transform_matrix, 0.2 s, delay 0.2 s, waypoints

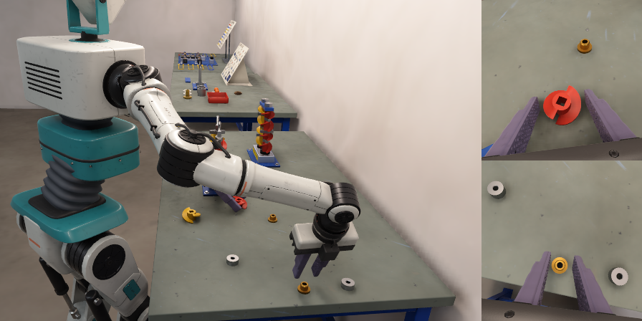R 177 -645 54, 26 33 -91, 78 -63 -1, 35. L 394 -271 17, 32 -63 -70, -89 -45 0, 72. Base. Camera -541 -990 629, 74 57 -37, 62 -78 5
right matrix: 0.571 0.778 0.262 0.177 0.703 -0.628 0.333 -0.645 0.423 -0.006 -0.906 0.054; gripper: 0.035
left matrix: 0.314 -0.895 0.318 0.394 -0.631 -0.446 -0.634 -0.271 0.709 -0.002 -0.705 0.017; gripper: 0.072
base: 0.000 0.000 0.000

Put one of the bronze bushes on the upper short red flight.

right matrix: 0.571 0.778 0.262 0.178 0.703 -0.628 0.333 -0.645 0.423 -0.005 -0.906 0.055
left matrix: 0.315 -0.895 0.316 0.394 -0.634 -0.446 -0.632 -0.271 0.706 -0.001 -0.708 0.018; gripper: 0.043
